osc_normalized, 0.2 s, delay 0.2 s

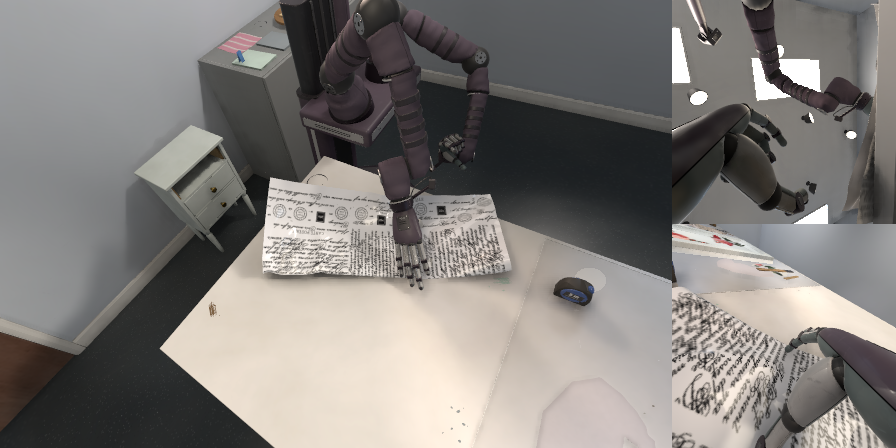R 521 -512 903, 30 11 -95, 48 -88 5, 114, tips 17 -44 127, 22 118 138, 4 171 116, -18 161 111, -41 136 96. L 484 -142 920, 67 -67 31, 51 11 -85, 42, tips 15 -2 139, 15 -82 141, 7 -35 80, -9 -32 70, -22 -31 62. Camera 664 -994 1754, -40 42 -81, 83 54 -13

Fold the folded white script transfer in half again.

[0.015, 0.015, 0.000, 0.004, 0.011, -0.053, -1.00, 0.000, 0.000, 0.000, 0.000, 0.000, 0.000, 0.000, 0.000, 0.000, 0.000, 0.000, 0.000, 0.000, 0.000, 0.000, 0.047, -0.004, -0.009, -0.028, 0.128, 0.011, 0.27, 0.000, 0.000, 0.000, 0.000, 0.000, 0.000, 0.000, 0.000, 0.000, 0.000, 0.000, 0.000, 0.000, 0.000, 0.000]
